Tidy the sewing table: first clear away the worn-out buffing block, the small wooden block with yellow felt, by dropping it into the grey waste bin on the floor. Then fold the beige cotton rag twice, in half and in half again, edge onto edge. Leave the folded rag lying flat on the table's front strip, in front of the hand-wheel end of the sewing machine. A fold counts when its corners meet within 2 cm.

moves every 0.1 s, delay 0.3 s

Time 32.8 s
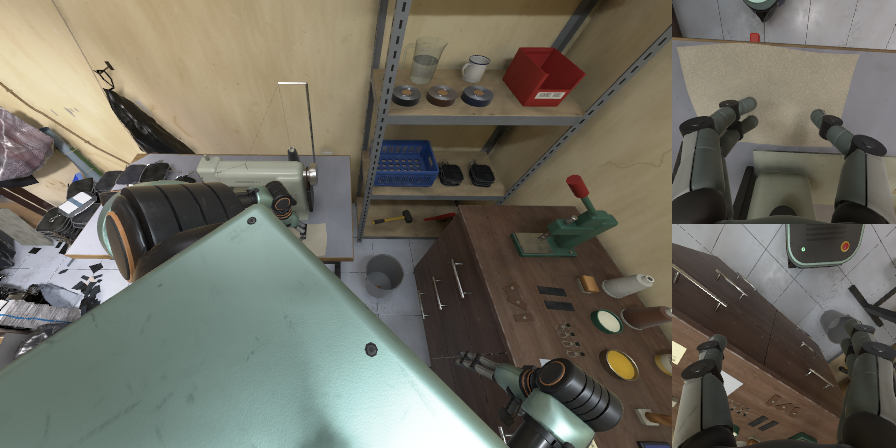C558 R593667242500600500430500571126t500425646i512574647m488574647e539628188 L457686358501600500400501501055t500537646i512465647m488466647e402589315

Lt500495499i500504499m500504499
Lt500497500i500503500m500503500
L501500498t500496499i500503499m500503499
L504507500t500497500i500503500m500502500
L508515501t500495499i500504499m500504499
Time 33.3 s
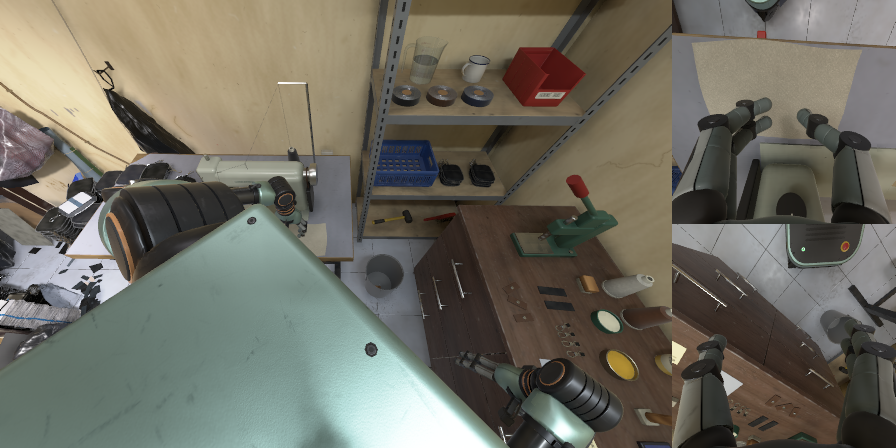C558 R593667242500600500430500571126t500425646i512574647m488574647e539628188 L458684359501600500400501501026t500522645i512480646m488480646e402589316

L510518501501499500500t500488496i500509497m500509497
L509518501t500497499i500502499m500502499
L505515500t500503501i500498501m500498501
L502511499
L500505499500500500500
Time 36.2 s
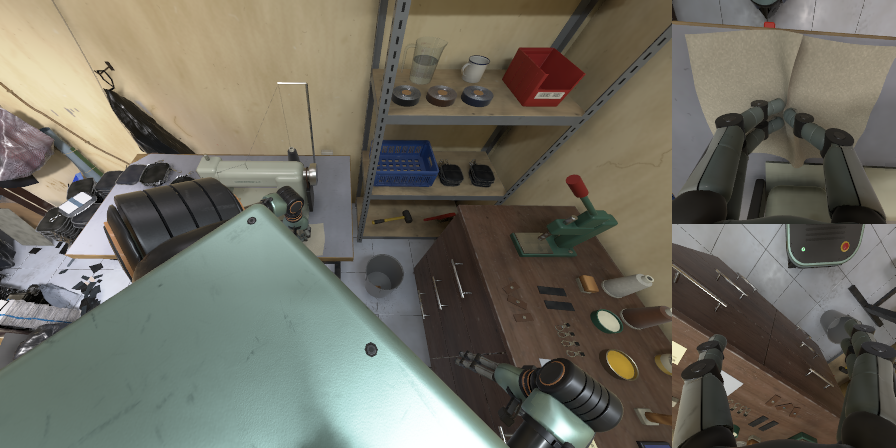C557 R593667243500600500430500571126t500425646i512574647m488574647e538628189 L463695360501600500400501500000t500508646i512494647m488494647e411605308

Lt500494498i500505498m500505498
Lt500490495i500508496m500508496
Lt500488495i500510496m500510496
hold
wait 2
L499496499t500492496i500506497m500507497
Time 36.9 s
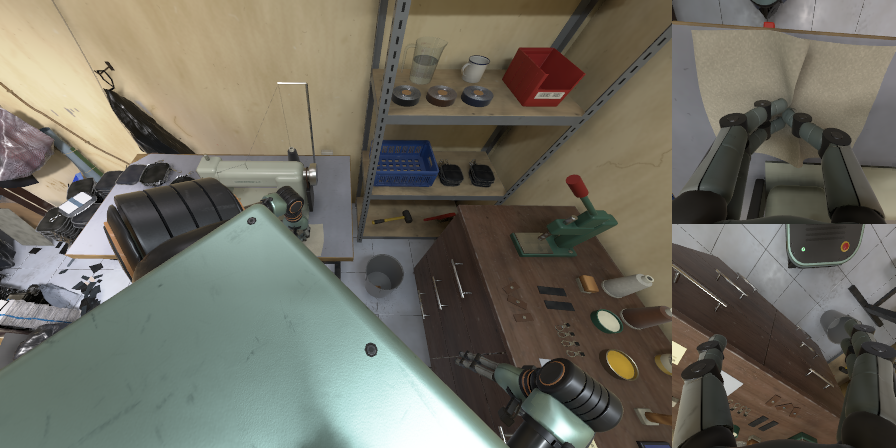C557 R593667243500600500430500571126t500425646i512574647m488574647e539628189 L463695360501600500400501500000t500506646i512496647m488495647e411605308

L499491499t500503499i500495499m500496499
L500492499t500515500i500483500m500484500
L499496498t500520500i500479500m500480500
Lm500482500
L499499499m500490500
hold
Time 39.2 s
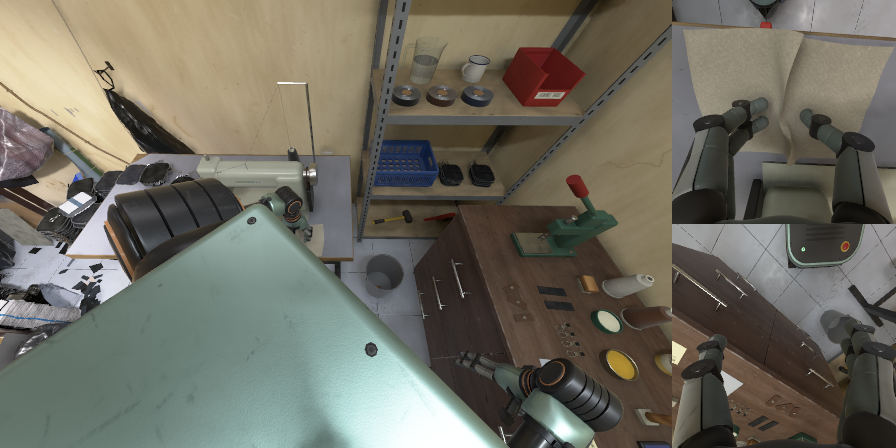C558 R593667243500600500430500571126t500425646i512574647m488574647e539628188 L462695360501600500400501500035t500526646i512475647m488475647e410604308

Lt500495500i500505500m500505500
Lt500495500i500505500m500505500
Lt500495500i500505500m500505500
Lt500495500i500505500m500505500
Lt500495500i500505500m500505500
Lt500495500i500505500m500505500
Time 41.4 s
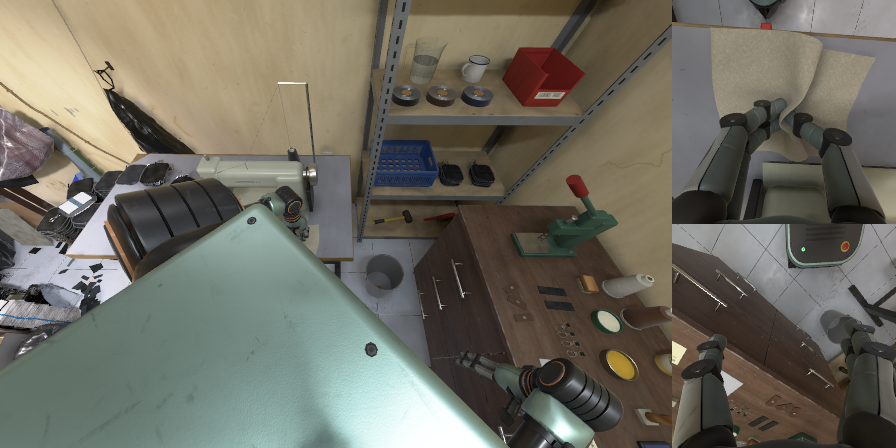C558 R593667243500600500430500571126t500425646i512574647m488574647e539628189 L462695360501600500400501500000t500508646i512495647m488495647e410604308

hold
L500489500
L501477500500500501500
L503471499500500502500
L504469498500500504500
L504467498500500508500
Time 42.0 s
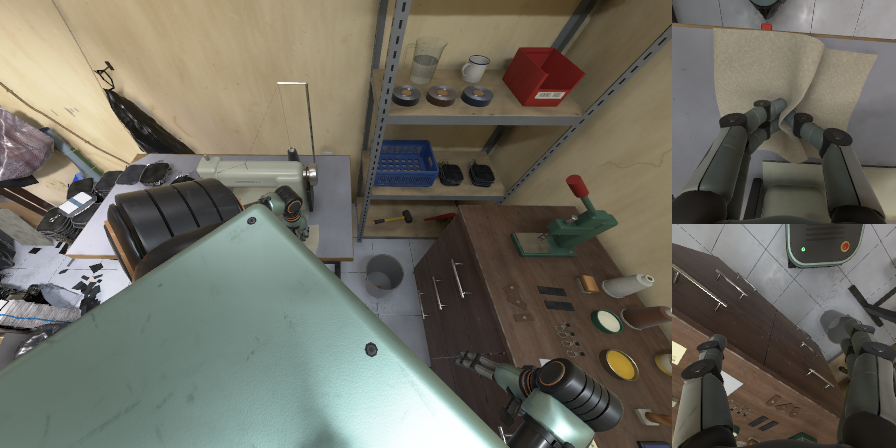C558 R593667243500600500430500571126t500425646i512574647m488574647e539628188 L462692360500600500400500500000t500508646i512495647m488495647e408600311

L506468499500500512500
L509469499501500515500
L511470499501500516500
L510475499501500515500
L509481499501499513500
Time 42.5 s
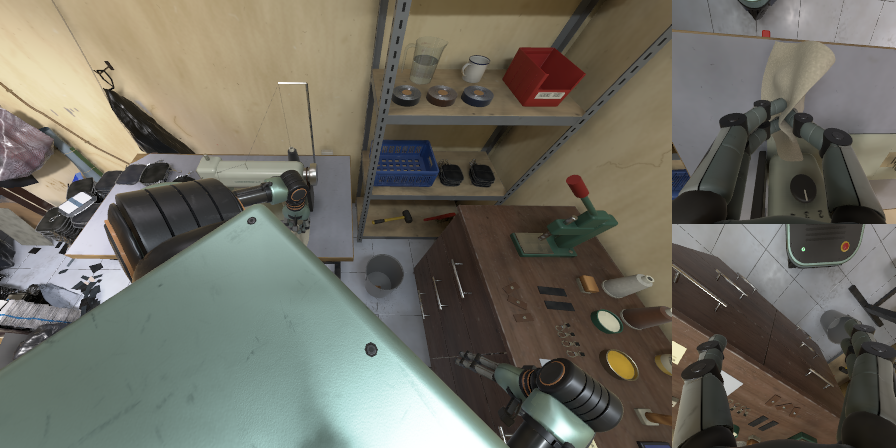C558 R593667242500600500430500571126t500425646i512574647m488574647e539628188 L464675360486599500401486500000t500508646i512495647m488495647e411600315

L506489498
L501496498500500503500
hold
L499500499
hold
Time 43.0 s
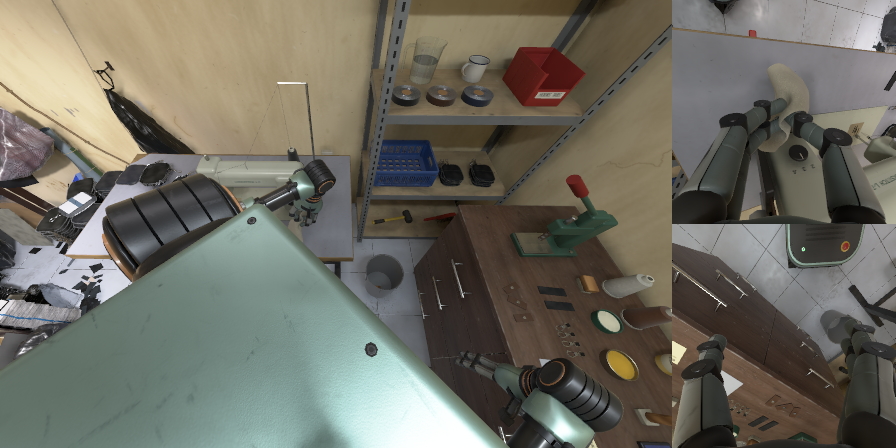C558 R593667242500600500430500571126t500425646i512574647m488574647e538628188 L468665360466594501406466499000t500508646i512495647m488495647e423611312

hold
hold
hold
hold
hold
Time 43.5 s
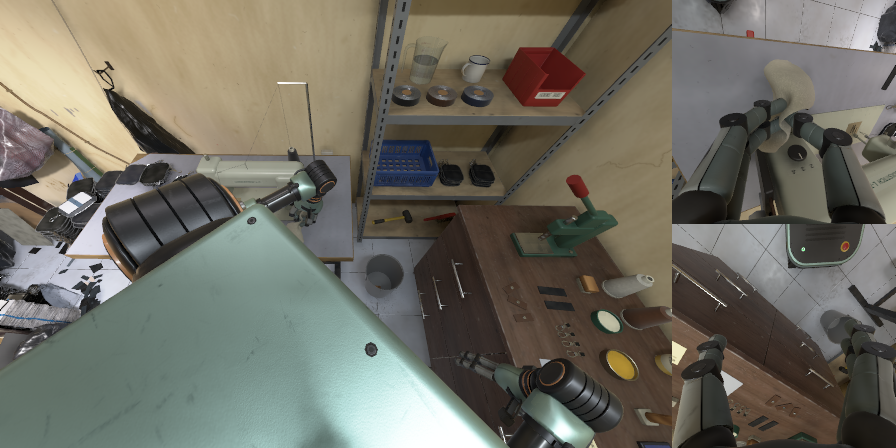C558 R593667242500600500430500571126t500425646i512574647m488574647e538628188 L468665360465594501406465499000t500508646i512495647m488495647e424612312

hold
hold
hold
hold
hold
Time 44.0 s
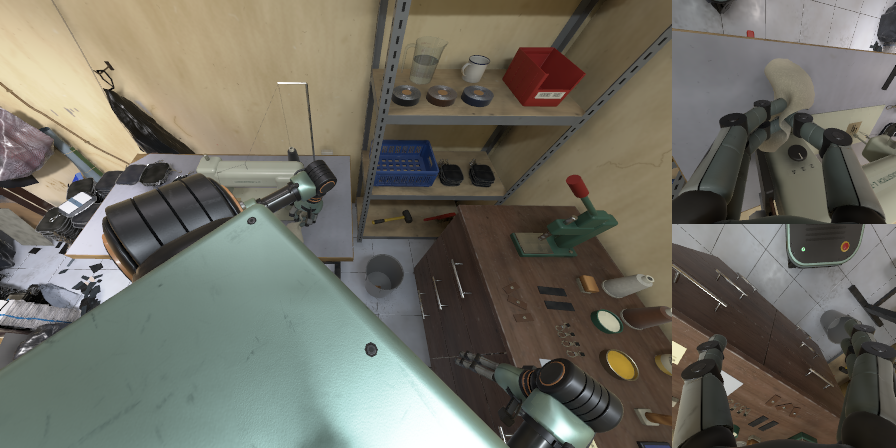C558 R593667242500600500430500571126t500425646i512574647m488574647e538628188 L468665360465594501406465499000t500508646i512495647m488495647e424612312

hold
hold
hold
hold
hold
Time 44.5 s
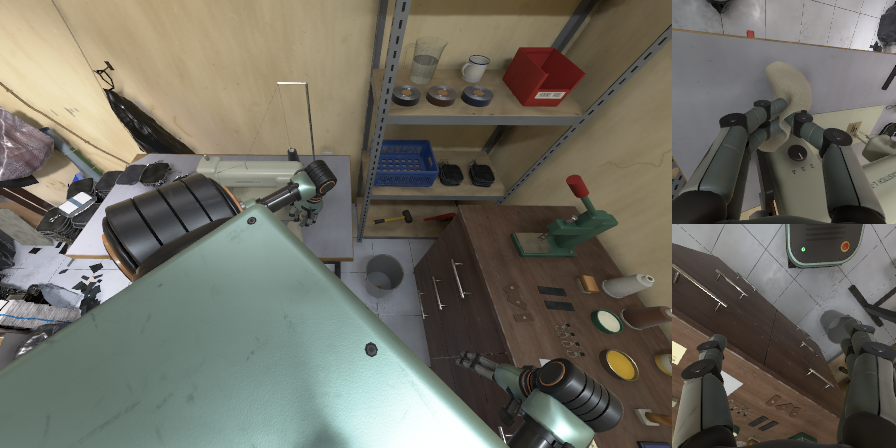C558 R593667242500600500430500571126t500425646i512574647m488574647e538628188 L468665360465594501406465499000t500508646i512495647m488495647e424612312

hold
hold
hold
hold
hold
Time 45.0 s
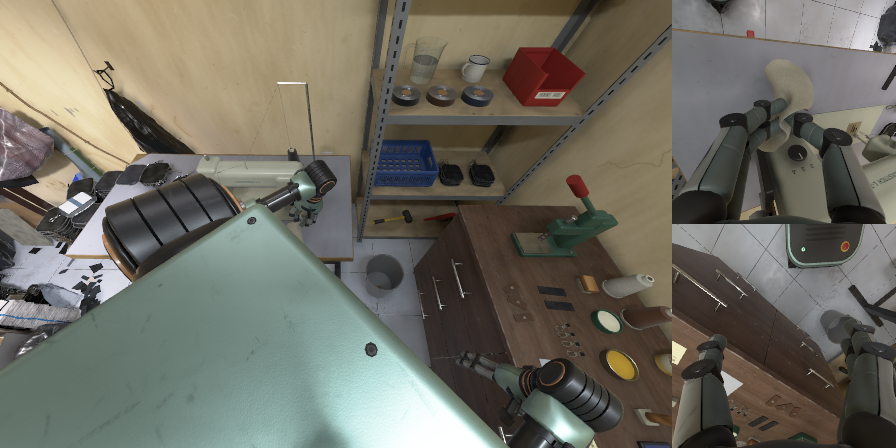C558 R593667242500600500430500571126t500425646i512574647m488574647e538628188 L468665360465594501406465499000t500508646i512495647m488495647e424612312

hold
hold
hold
hold
hold
hold
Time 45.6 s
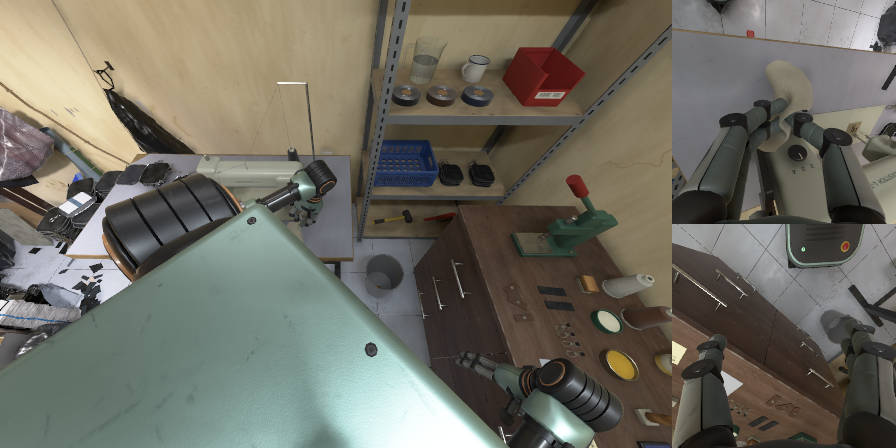C558 R593667242500600500430500571126t500425646i512574647m488574647e538628188 L468665360465594501406465499000t500508646i512495647m488495647e424612312

L501499499501500500500
L504501499507498501500
L508503500512497503500
L511506500515496505500
L513508499516494505500
L516513498514494504500
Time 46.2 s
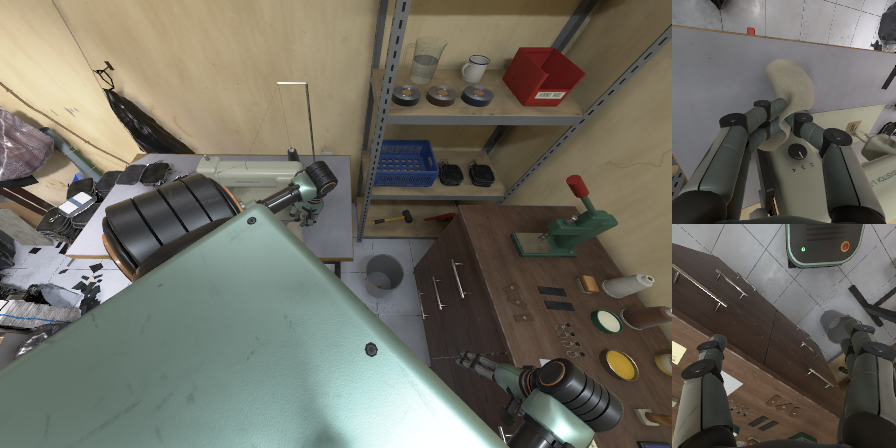C558 R593667242500600500430500571126t500425646i512574647m488574647e539628188 L469666360464593507407464495000t500508646i512495647m488495647e427616308

L519518498512495504500
L520518497506497504500
L521517497502499504500
L519516498500500503500
L515512498500500502500
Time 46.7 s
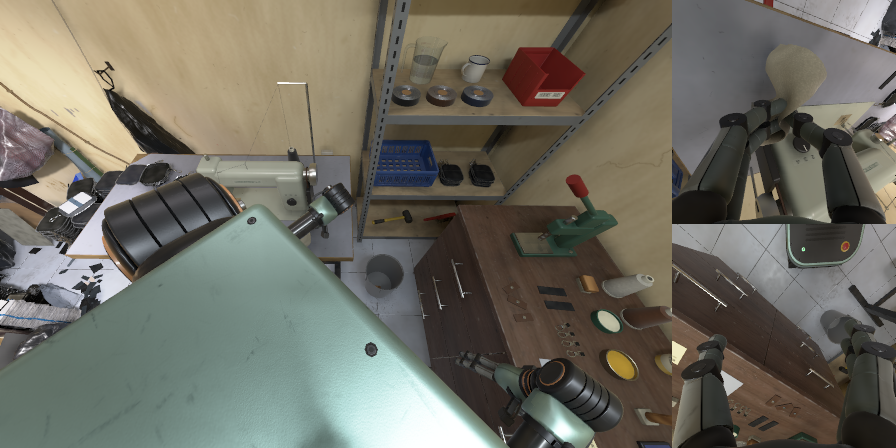C557 R593667243500600500430500571126t500425646i512574647m488574647e538628189 L477673361455586524411460477000t500508646i512495647m488495647e447626293

L508506498
L502501498500500500500
hold
hold
hold
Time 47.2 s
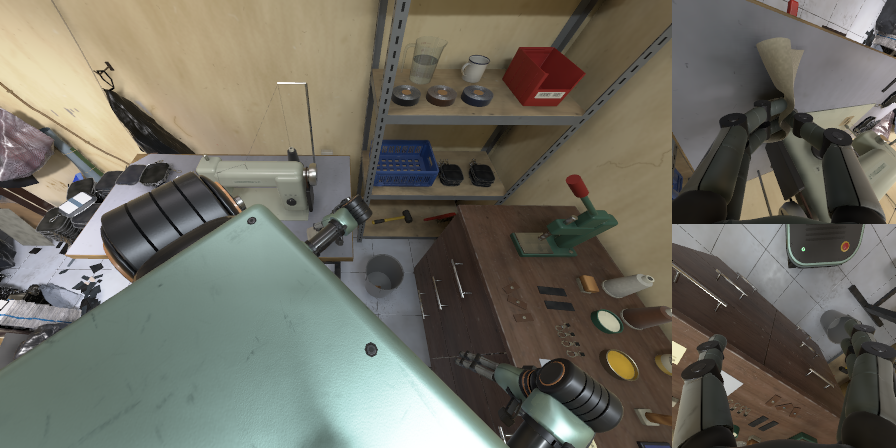C558 R593667242500600500430500571126t500425646i512574647m488574647e538628188 L485679360451584524413456476000t500508646i512495647m488495647e457628290

hold
L499500500
hold
L499499500
L499499500
hold
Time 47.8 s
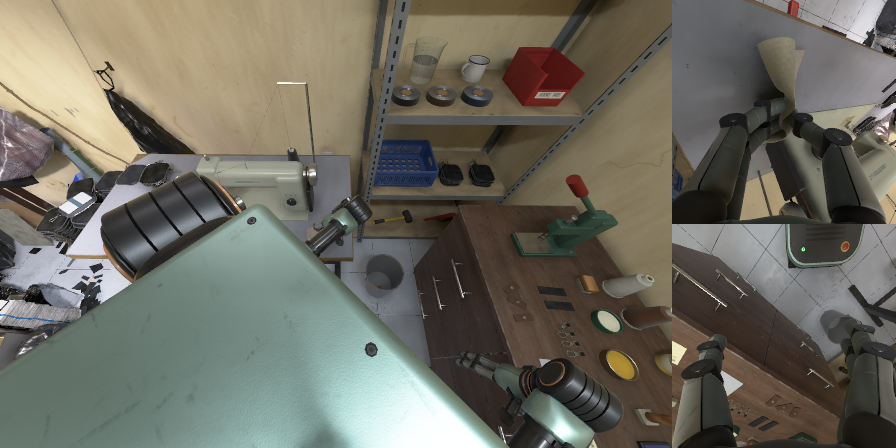C558 R593667242500600500430500571126t500425646i512574647m488574647e538628188 L485680360451584524413456476000t500508646i512495647m488495647e457628290

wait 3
L507502499493501503500
L515505500486502506500
L519506501484502506500
L519507500484502506500
L519509499487503506500
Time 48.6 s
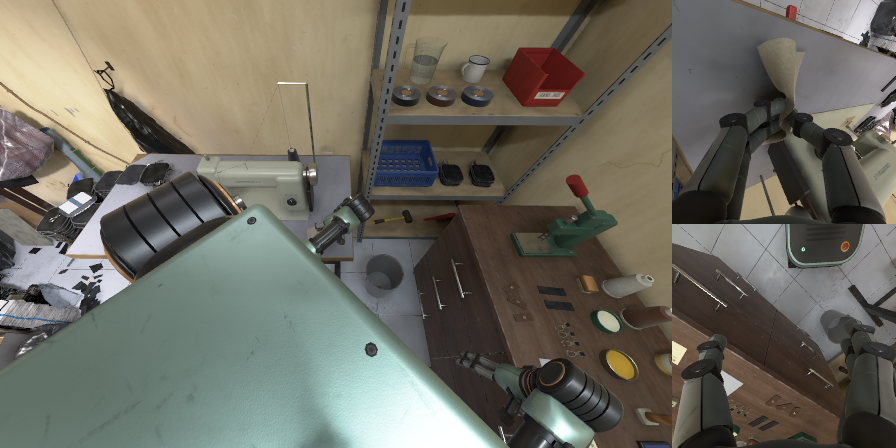C557 R593667243500600500430500571126t500425646i512574647m488574647e539628189 L488681360447584516415450483000t500508646i512495647m488495647e463627295

L520511498490503505500
L520513498494503503500
L518515498497503502500
L514516499
L509515499
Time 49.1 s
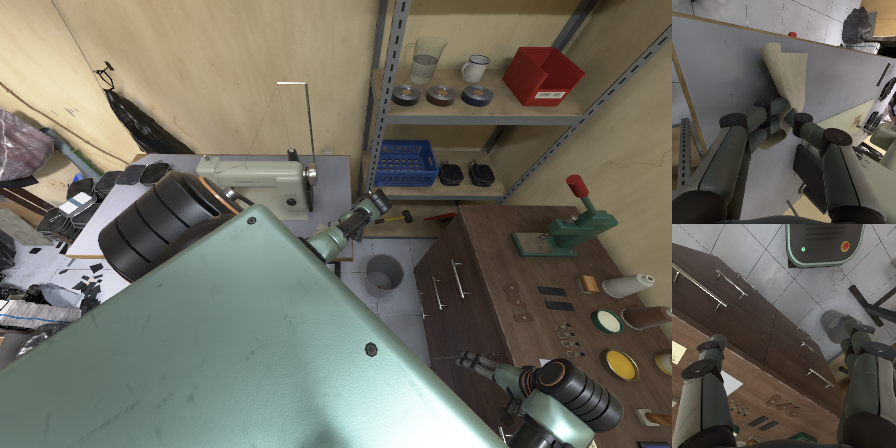C558 R593667242500600500430500571126t500425646i512574647m488574647e538628188 L498687360439579501421439499000t500508646i512495647m488495647e480623303

L504508499
L500502499
hold
hold
hold
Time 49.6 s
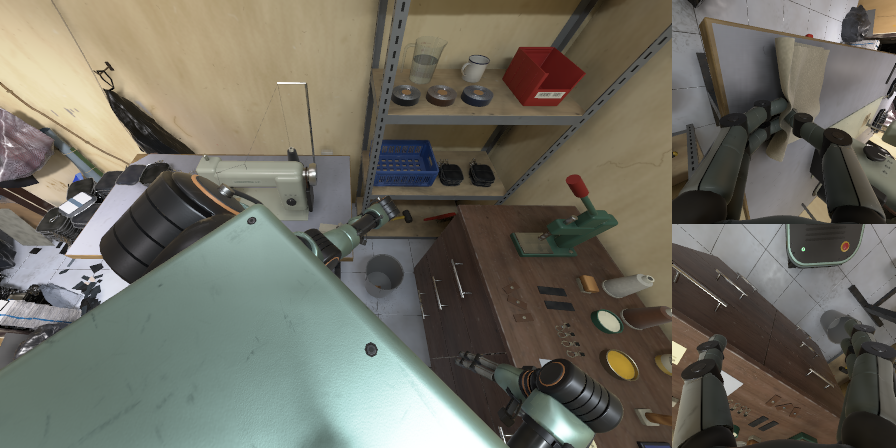C558 R593667242500600500430500571126t500425646i512574647m488574647e538628188 L503693359438579501421438501000t500508646i512495647m488495647e486620306

L500499500t500489495i500509496
L500499500500500499500t500496497i500502498m500502498
L501498499500500497500t500508499i500490499m500490499
L501498499500500495500t500516500i500482500m500482500
L502498499500500494500t500518500i500481500m500481500
L502498500500500493500i500487500m500487500
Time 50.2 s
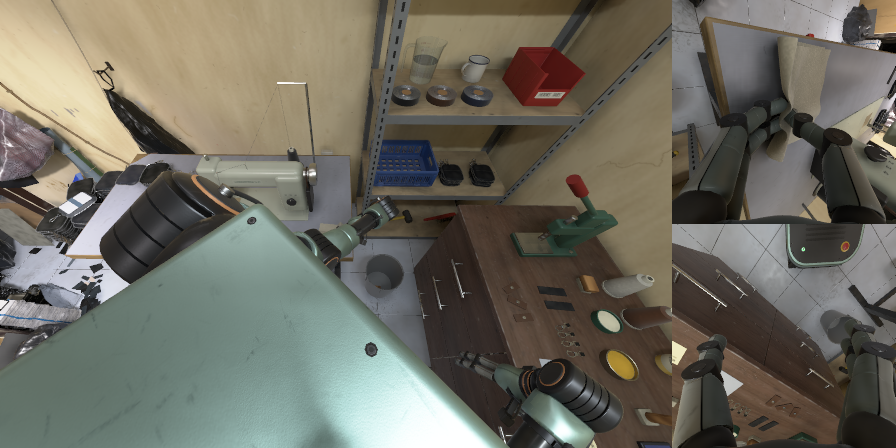C558 R593667242500600500430500571126t500425646i512574647m488574647e538628188 L503693360440580501420440501000t500508646i512495647m488495647e485620305

L503498499500500491500t500505500m500494500
L503498499500500490500m500498500
L502499499500500491500
L502498500500500492500
hold
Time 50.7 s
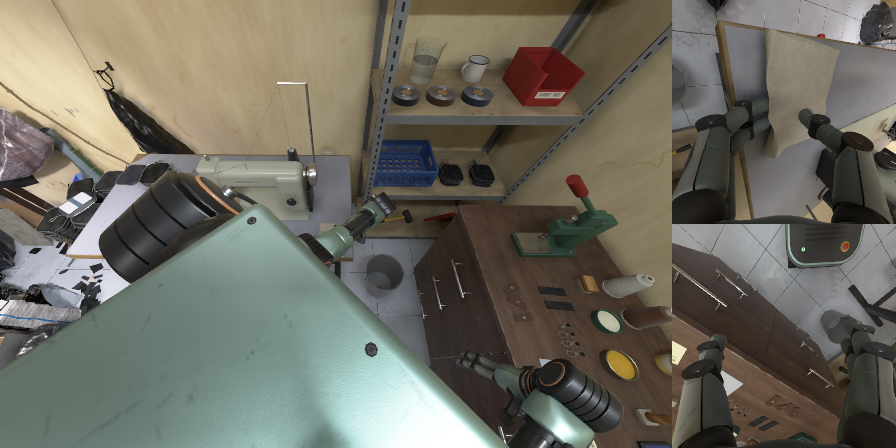C558 R593667242500600500430500571126t500425646i512574647m488574647e538628188 L505693359451587501413451501032t500525645i512476646m488476646e479623303

L501499499
hold
hold
L498492499496509496500
L496484499493518492500
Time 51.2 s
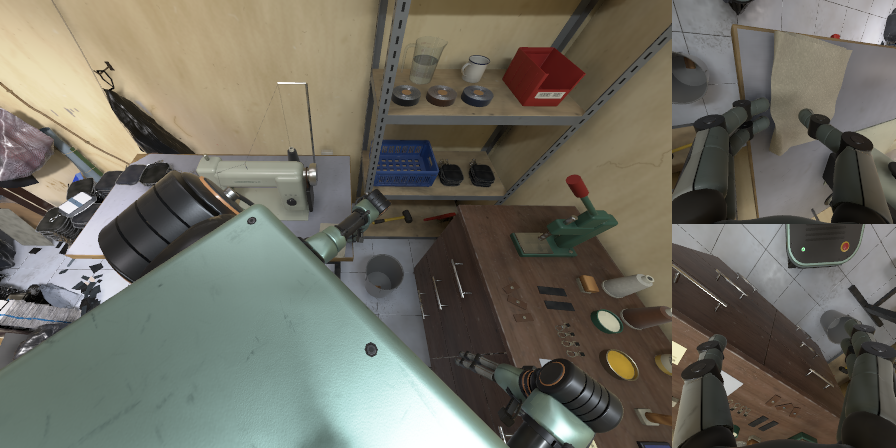C558 R593667242500600500430500571126t500425646i512574647m488574647e538628188 L506693360459591501409459501032t500525646i512476646m488476646e477624303

L492484499492522491500
L490487499492523492500
L492491500494523494500
L494495500496524495500
L495497499496525495500
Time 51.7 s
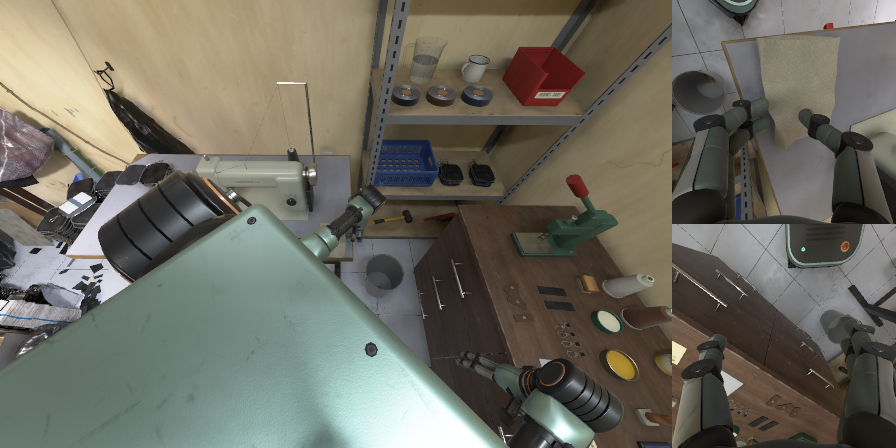C558 R593667242500600500430500571126t500425646i512574647m488574647e538628188 L505687359469595501409470529032t500525646i512476646m488476646e467626301

L494497499496525495500
L493497499496524495500
L492497499496524495500
L491498499496525495500
L491498499496525494500
